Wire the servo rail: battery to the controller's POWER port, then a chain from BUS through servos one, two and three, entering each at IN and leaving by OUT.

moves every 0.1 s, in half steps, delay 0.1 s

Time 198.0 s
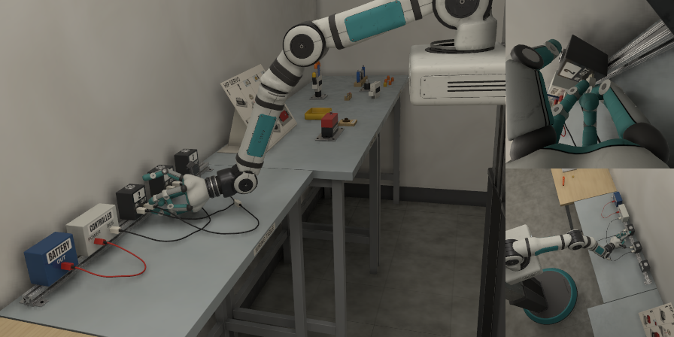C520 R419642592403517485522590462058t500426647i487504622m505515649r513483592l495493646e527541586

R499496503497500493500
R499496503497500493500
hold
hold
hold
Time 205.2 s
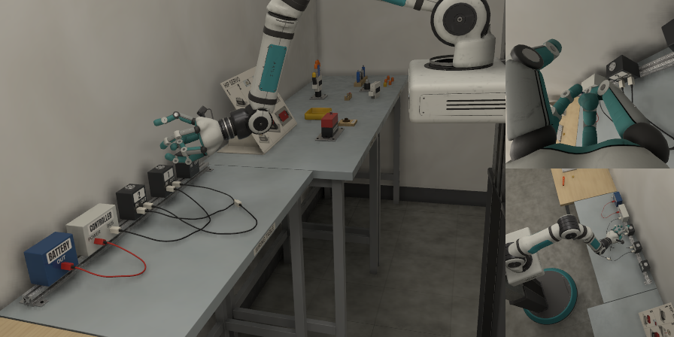C520 R433605592404522484527588460061t500426647i486504623m512517647r512483592l480493646e532496587

R501536502e500542500
R503540501e500544500
R504544500e500546500
R502542499e500544500
R502540499e500544500
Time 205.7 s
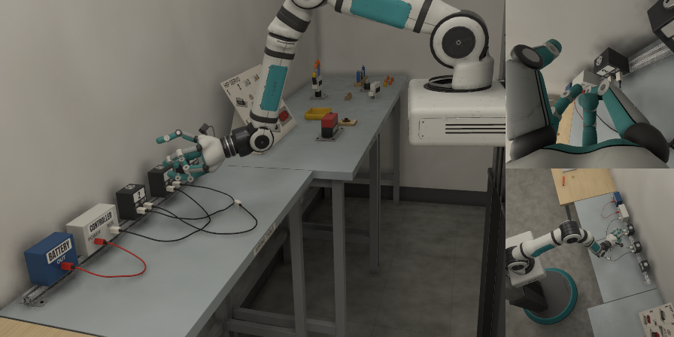C520 R433617592404522485526588460061t500426647i486504623m512517647r512483592l480493646e532509588

R503540501e500542500
R503536501e500540500
R503526501e502532499
R502514499e504520498
hold
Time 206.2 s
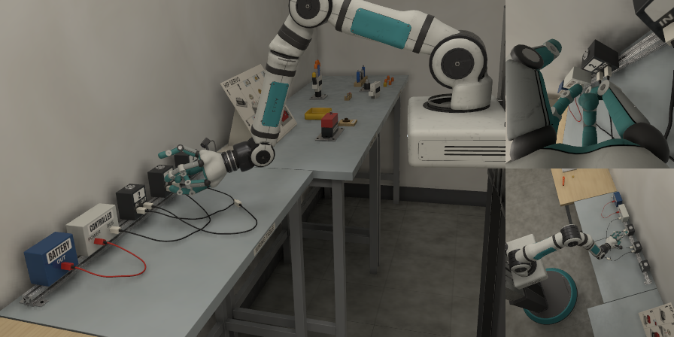C520 R433627592404522485526588460061t500426647i486504623m512517647r512483592l480493646e532519587

hold
R503500501
hold
hold
Rt500496502
hold
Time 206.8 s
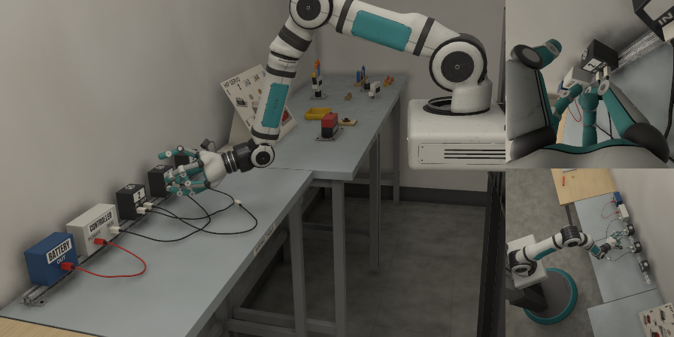C520 R433627592404522485526588460062t500426647i486504623m512517647r512483592l480493646e532520587

Rt500495501
Rt500492500
Rt500491499
Rt500491498
Rt500494498
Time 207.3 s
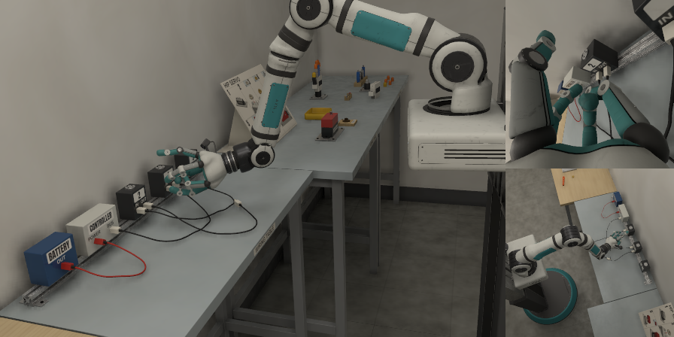C520 R433627592404522485526588460070t500414648i486504623m512517647r512483592l480493646e532520587

Rt500496499
hold
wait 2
R510488502498498490500
R521480504497494477500
R528480505498494470500
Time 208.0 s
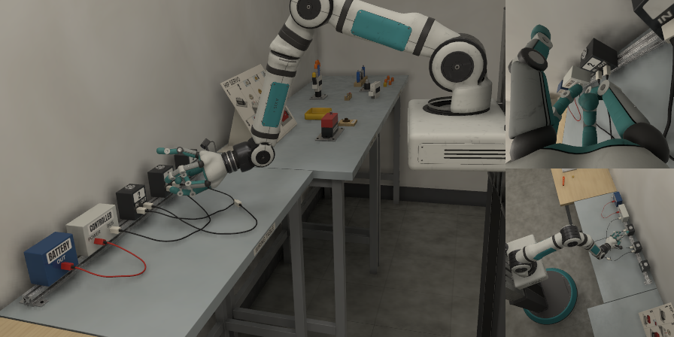C520 R433626592404525484529587460073t500409646i486504623m512517647r512483592l480493646e533518587

R531486506499494466500
R531490506501496462500
R531494506506498463500
R530496505510498463500
R532498504513500464500
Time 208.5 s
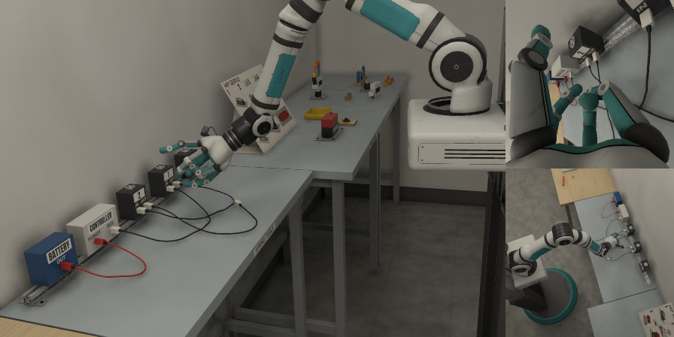C520 R441624594418553481556574463073t500409646i486504623m512517647r512483592l480493646e542504586

R532498504516504467500
R532500504519506468500
R532502504516514471500
R532502504515522474500
R531502502512526477500
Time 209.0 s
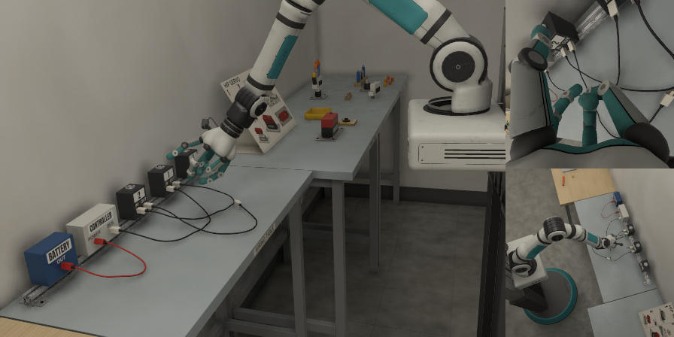C520 R450625595437577495574559468073t500409646i486504623m512517647r512483592l480493646e547495579

R529504503512530482500
R529506503511532485500
R531508502511532485500
R531510502516530487500
R531510502519528488500
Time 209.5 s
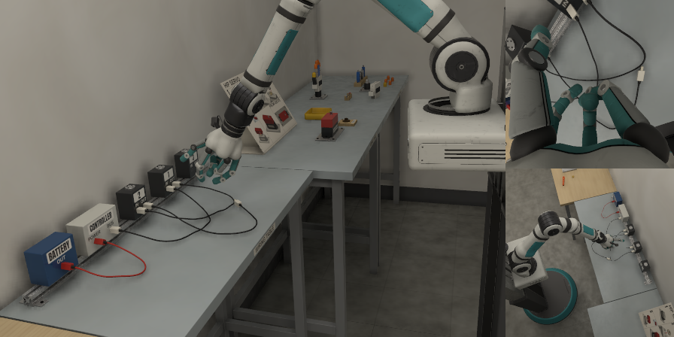C520 R458627597453586519573550453073t500409646i486504623m512517647r512483592l480493646e548492572

R532510504525522487500
R532512504529516488500
R530512505535508490500
R528512505535504492500
R530514505536500493500
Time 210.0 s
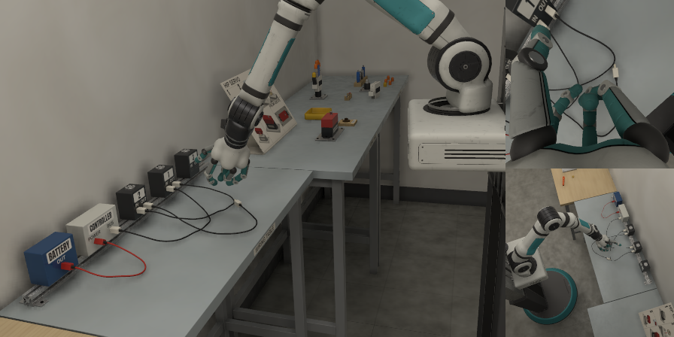C520 R466630599467582547570555454073t500409646i486504623m512517647r512483592l480493646e544494564

R529516507537498495500
R530520509536496498500
R528524510535496500500
R519526509529496501500
R513526510520496502500
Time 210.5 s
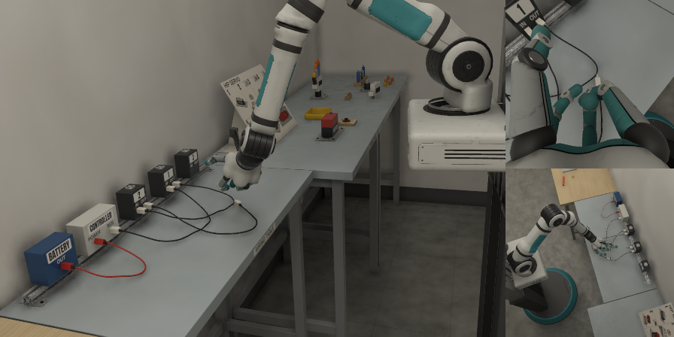C520 R474635602469563571572565475073t500409646i486504623m512517647r512483592l480493646e537503558

R507516506
R505504502
hold
hold
R510512509500492500500
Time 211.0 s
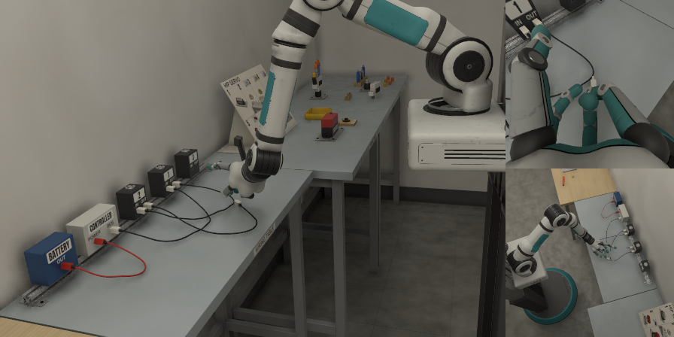C520 R475638603467556576572567482073t500409646i486504623m512517647r512483592l480493646e533508556

R516526513500486500500
R516534513499488498500
R511532511500492500500
R505518507500494500500
R503504503
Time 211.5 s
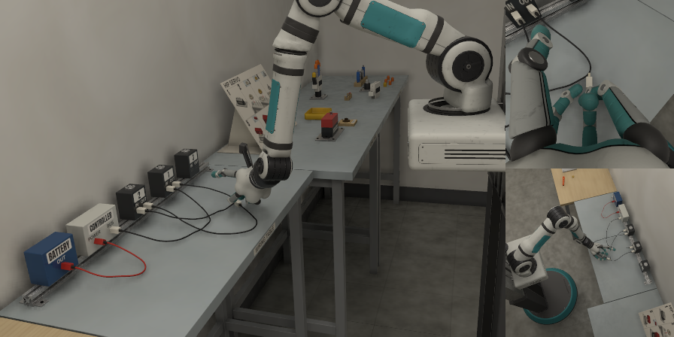C520 R477645605461556573573567488073t500409646i486504623m512517647r512483592l480493646e531512559

hold
hold
R498504505498502501500
R495510509
R494512511500502500500
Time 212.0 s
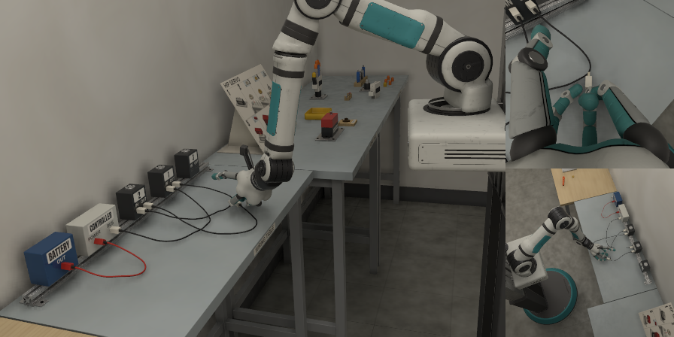C520 R477646606460556573574567489073t500409646i486504623m512517647r512483592l480493646e531513560

R496512510500502500500
R499514507498502501500
R500514504498502501500
R501508502500502500500
hold
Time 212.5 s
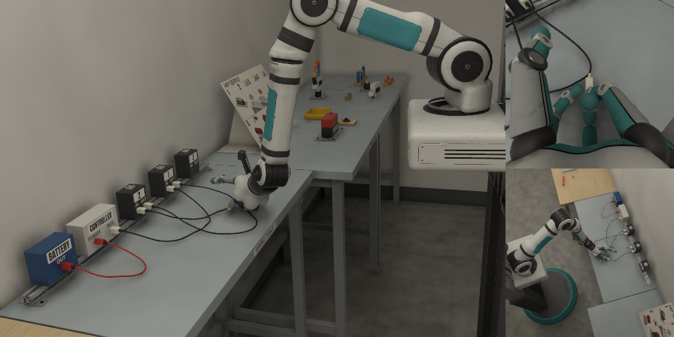C520 R476650607462557573573567487073t500409646i486504623m512517647r512483592l480493646e529517561

hold
hold
Rm495493500l508503500
hold
hold
hold
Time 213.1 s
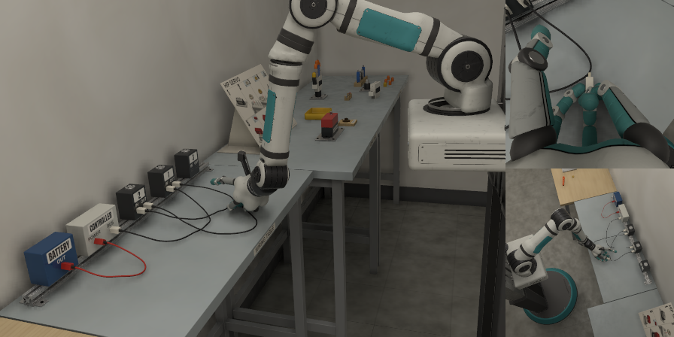C520 R476650607462557573573567487069t500409646i486504623m509512647r512483592l486495647e528517561

Rm498498499l503501499
Rm496497498l505502498
Rm495496498l506502498
Rm494495497l507503497
Rm493494496l508504497
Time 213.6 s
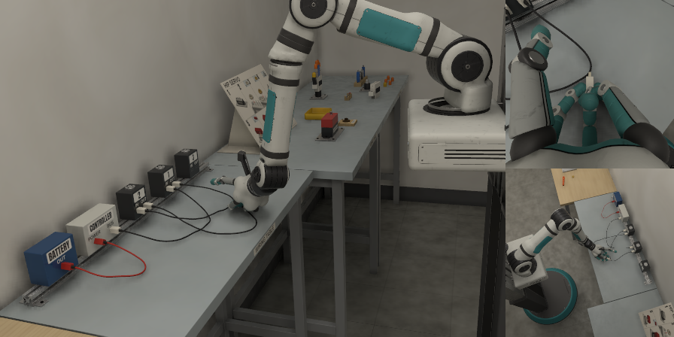C520 R476650607462557573573567487068t500409646i486504623m508511648r512483592l488495647e528517561

Rm493493495l508504496
hold
hold
Rm499499499l514506492
Rm498499498
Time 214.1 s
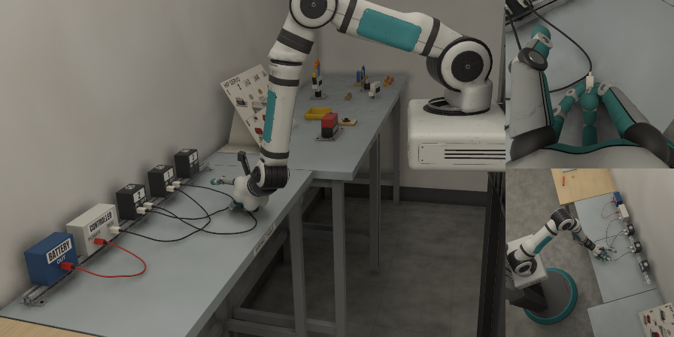C520 R476650607462557573573567487068t500409646i486504623m508510647r512483592l488495648e528517561

Rm496499497l513506492
Rm492495494
Rm488491492
Rm485487490
hold
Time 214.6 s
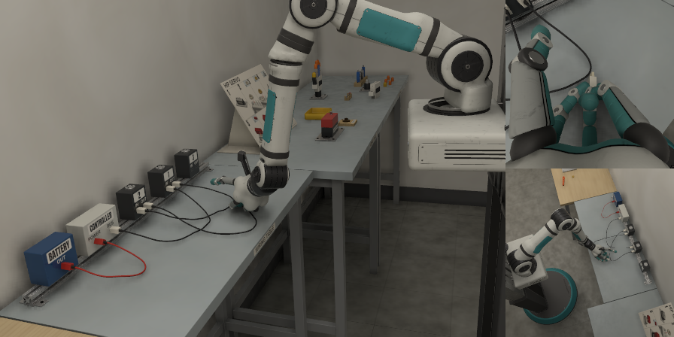C520 R476650607462557573573567487071t500409646i486504623m510514648r512483592l494496645e528517561

hold
hold
hold
hold
Rm502503500l489497501
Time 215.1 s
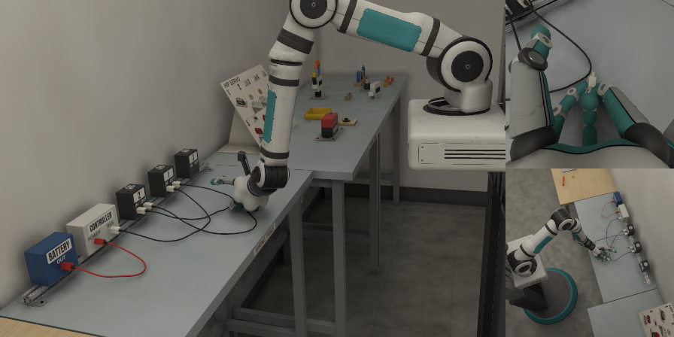C520 R476650607462557573573567487069t500409646i486504623m508513647r512483592l493494646e528517561

Rm503505500
Rm505506500l489497500
Rm503503501
Rl500500499
Rm499499502l503501500
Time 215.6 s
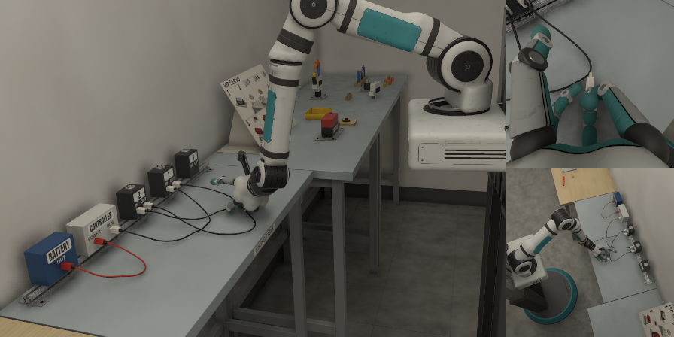C520 R476650607462557573573567487072t500409646i486504623m511516647r512483592l481491646e528517561

Rm497498502
Rm495497501
Rm494497499
Rm493498498
Rm496500497
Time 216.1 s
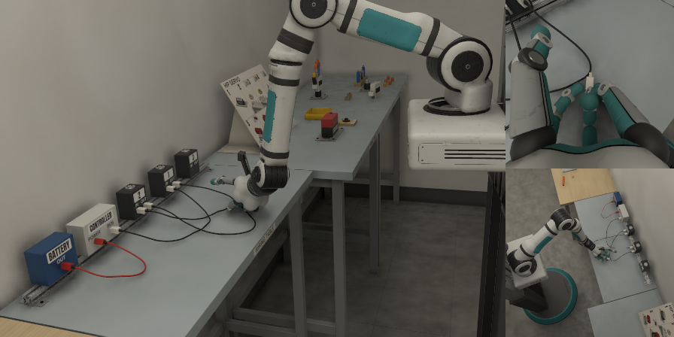C520 R476650607462557573573567487068t500409646i486504623m507512648r512483592l484492646e528517561

Rm500505498
Rm506510500
Rm505502501l504504501
Rm505497503
Rm499487499l504504500
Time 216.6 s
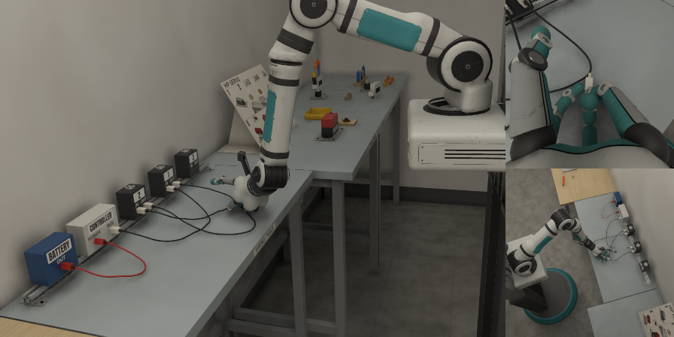C520 R476650607462557573573567487071t500409646i486504623m509515646r512483592l485494647e528517561

Rm498493500
Rm497498499
Rm494502499l503502498
Rm492503498l504502498
Rm490502497l505503497
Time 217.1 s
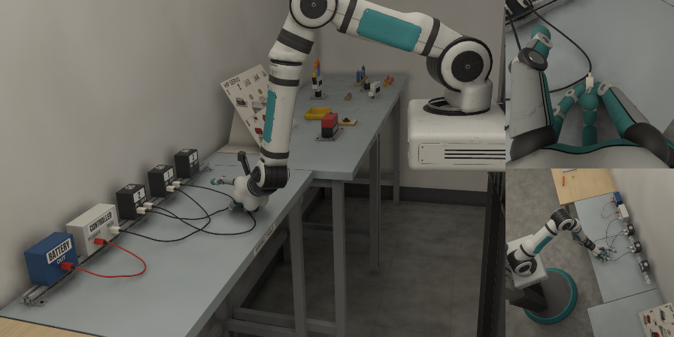C520 R476650607462557573573567487068t500409646i486504623m508510647r512483592l487496647e528517561

Rm491500497l506503497
Rm492498496l507504496
Rm493495496l508505496
hold
hold
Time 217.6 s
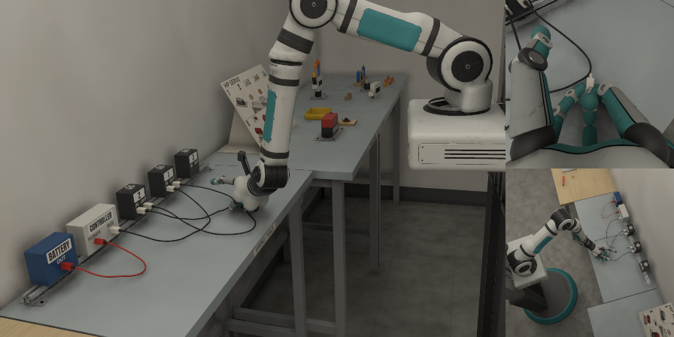C520 R476650607462557573573567487068t500409646i486504623m506512647r512483592l488496647e528517561

Rm502496500l512504494
Rm502494499l516506491
Rm501492498
Rm496490495l512505493
Rm488489491
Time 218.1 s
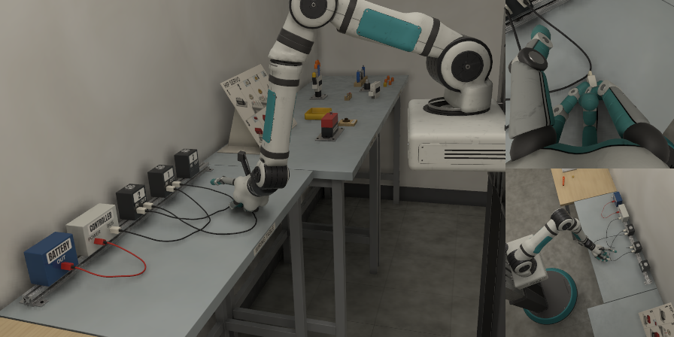C520 R476651607462557573573567487071t500409646i486504623m514511649r512483592l495496645e528517561

Rm486490491
hold
hold
hold
R503494501
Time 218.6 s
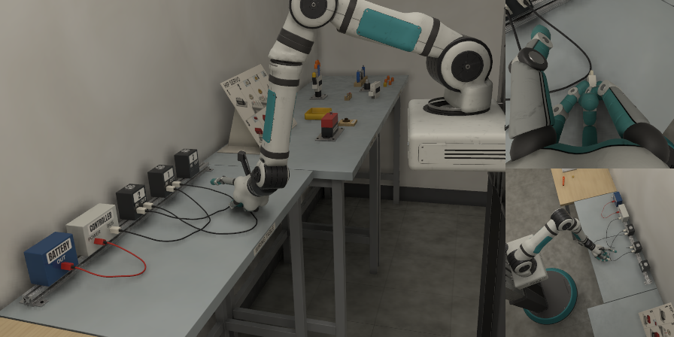C520 R476650607462557573573567487070t500409646i486504623m512511648r512483592l495494645e528517561

R503476503496502500500
R502458506489504500500
R498456516480508500500
R494466526471512499500
R491474534466512501500
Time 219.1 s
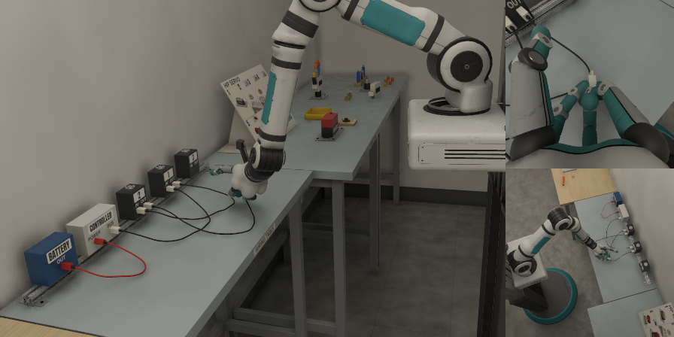C520 R475643609466564568573564476070t500409646i486504623m512511648r512483592l495494645e533509563

R491480534464510502500
R491484534465508504500
R491484534466508506500
R491486536465504508500
R490488539465498510500
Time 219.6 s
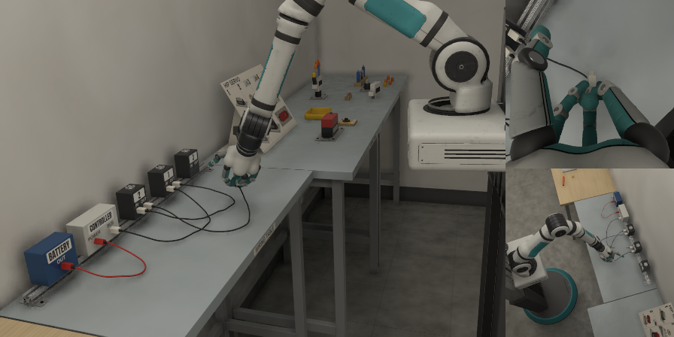C520 R472639618468582547568554451070t500409646i486504623m512511648r512483592l495494645e541500575

R491488541466490512500
R491490541469484513500
R490492543472482516500
R490494543475482517500
R489494541476482521500
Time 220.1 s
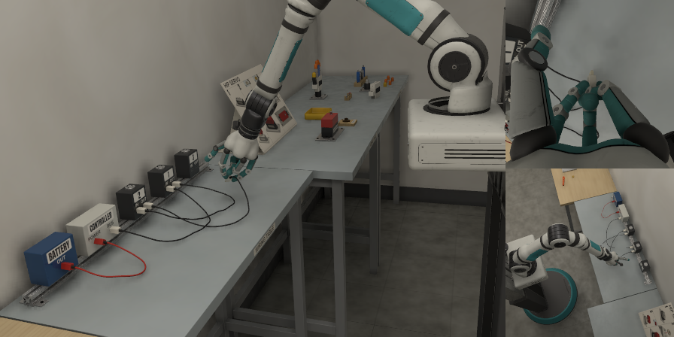C520 R468637628455588517569546444070t500409646i486504623m512511648r512483592l495494645e548498589

R489494540475484524500
R486496539474490526500
R488500538475494528500
R489500535478498529500
R489500535480498530500
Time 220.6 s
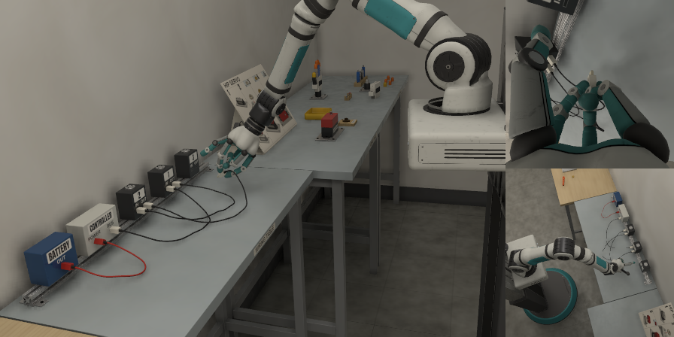C520 R464637638435576492564548440070t500409646i486504623m512511648r512483592l495494645e551505604

R486502534484498533500
R486504534484500535500
R485504532487500536500
R484506533491498536500
R481508532494498537500
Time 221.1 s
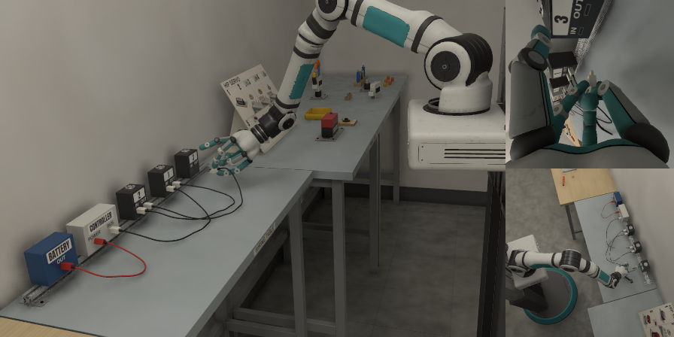C520 R459637647416551482549556433070t500409646i486504623m512511648r512483592l495494645e552519616

R478510531496498536500
R476512532500498535500
R475514528503500533500
R476514521505500526500
R478512516505498517500
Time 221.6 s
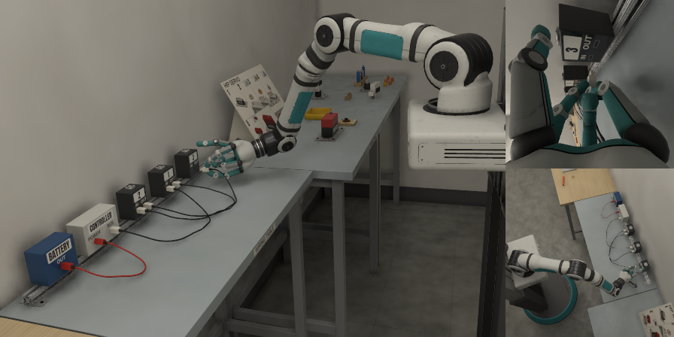C520 R452640655405522479531568433070t500409646i486504623m512511648r512483592l495494645e551541624

R488506507504500509500
hold
hold
hold
hold
hold
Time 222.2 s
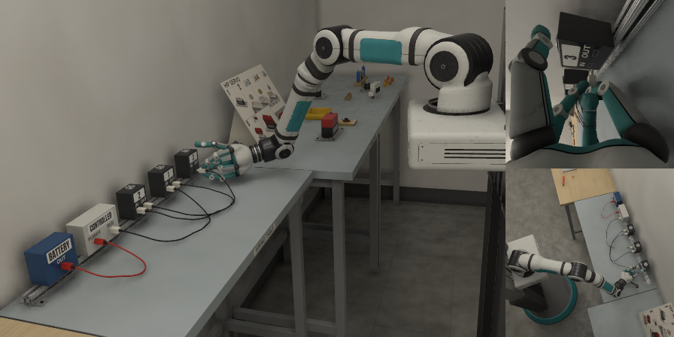C520 R449641657404517479527571435070t500409646i486504623m512511648r512483592l495494645e550549625

R499498498
hold
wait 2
R496496502503496501500
R491496504503494503500
R490498507503494503500
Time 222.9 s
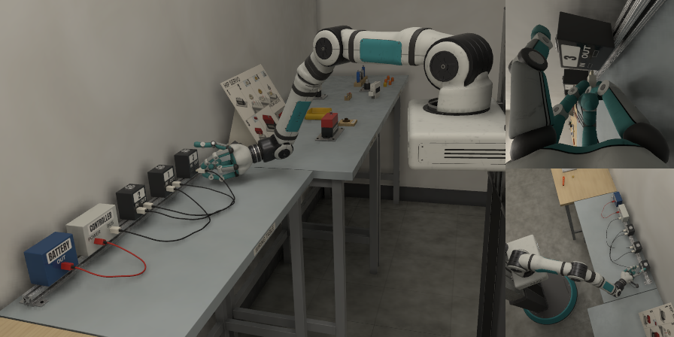C520 R448641657404517478527572436070t500409646i486504623m512511648r512483592l495494645e550550625

R492496506503494503500
R496496502
hold
hold
hold
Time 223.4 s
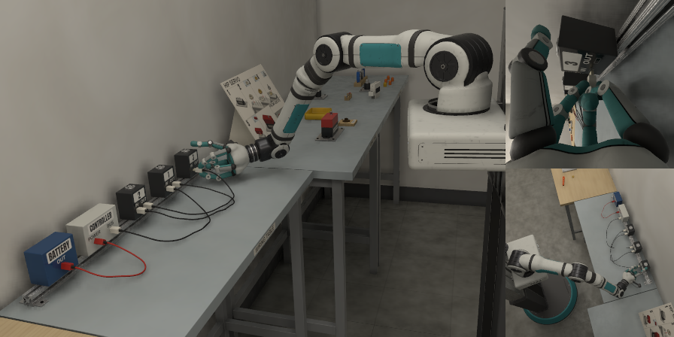C520 R446641658405516475528573438070t500409646i486504623m512511648r512483592l495494645e550553625

R497496499502500499500
R495496498
R494498496
R494500496
R496498500
R496496502
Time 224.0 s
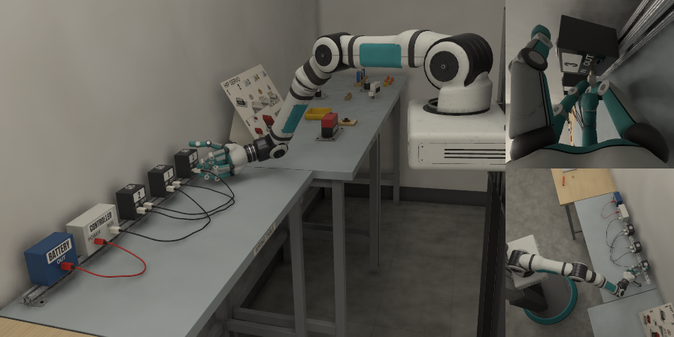C520 R445641658405516475529574439070t500409646i486504623m511511648r512483592l495494645e549554624

R494496502
R493498503
hold
hold
hold
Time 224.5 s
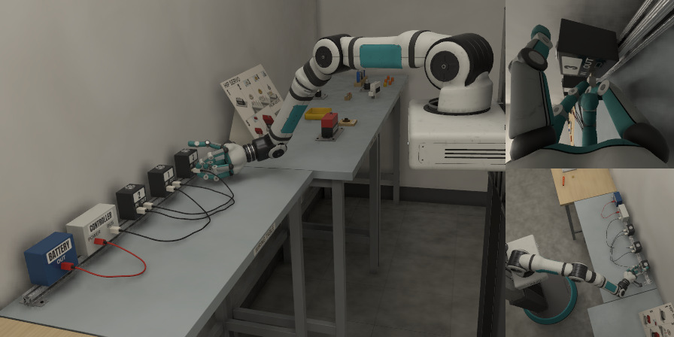C520 R444641658405516475529574439070t500409646i486504623m510512648r512483592l494495645e549555624

Ri507498510
hold
hold
hold
hold
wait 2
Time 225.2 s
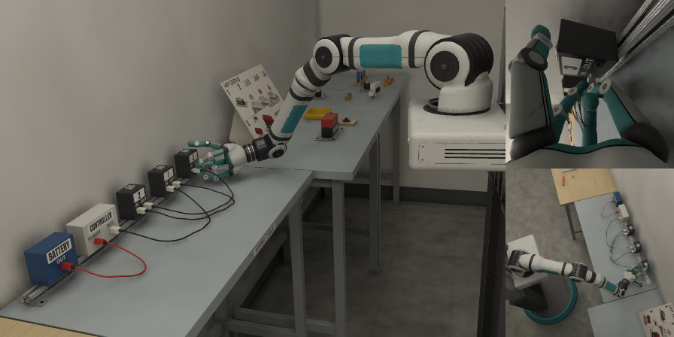C520 R444641659405516475529574439069t500409646i491503630m510512648r513483593l494494646e549555624

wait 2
R494496500501500502500
R490496502
R488496503
R487498501i503499503
R487498501i506497507
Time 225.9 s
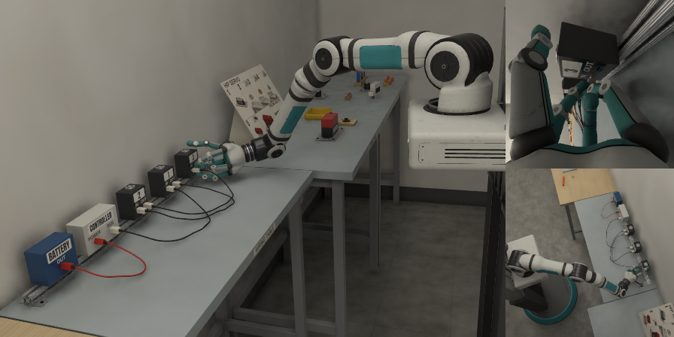C520 R443641659405516474529574439069t500409646i490504629m508513648r513483593l494494646e549556624

R486498502i510495510
R484498503i512493512
R481498501i515492513
Ri518491515
Ri519489515
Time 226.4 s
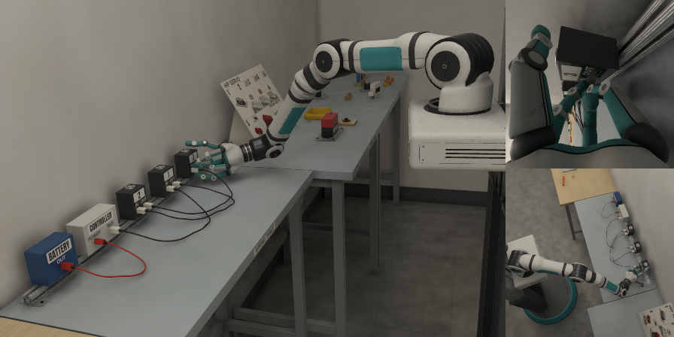C520 R442641660405516474529574439069t500409646i490504629m508513648r513483593l494494646e549558624

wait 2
R491496499
R497496497
R500498496
R502496495
R504496494
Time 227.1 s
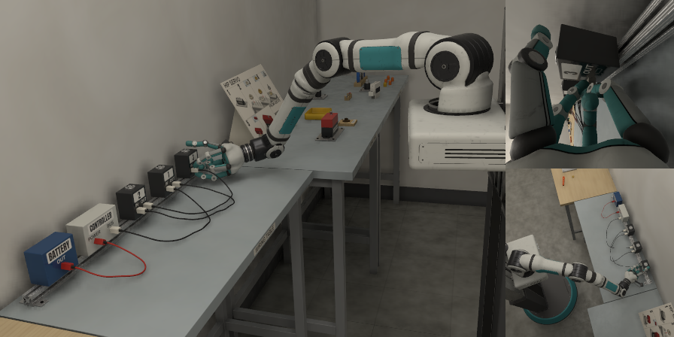C520 R442641659405516475528574439069t500409646i491502631m510512648r513483593l495493645e549557624

R505496496
hold
hold
Ri493503490m502502500l494499500
Ri490504486m503504500l489497501
Ri491504487m503505500
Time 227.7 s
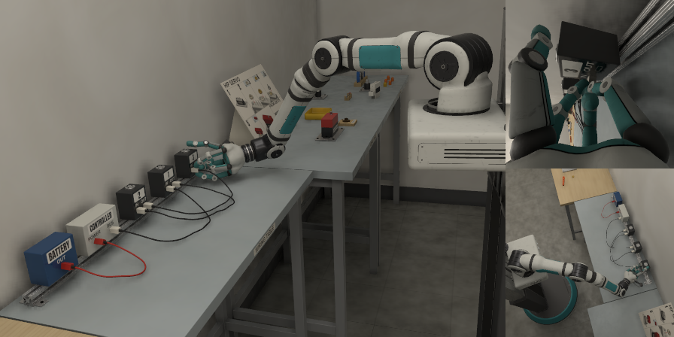C520 R443641659405516475528574439070t500409646i493502632m512512648r513483593l495491645e549556624

Rm502503500l490496500
Rm500501499l494500500
Rm498500499l496503501
Rl497504501
Rm499501500l498503501
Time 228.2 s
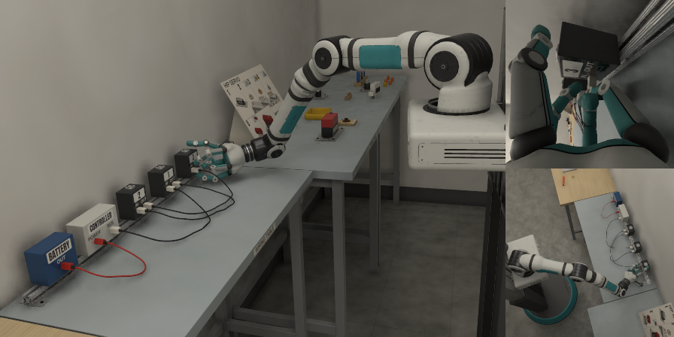C520 R443641659405516475528574439073t500409646i486504622m513515647r513483592l483490645e549556624

Rl499502501
hold
Rl500501500
hold
R504498500m500500499
R517494508
R529490516
R534484518
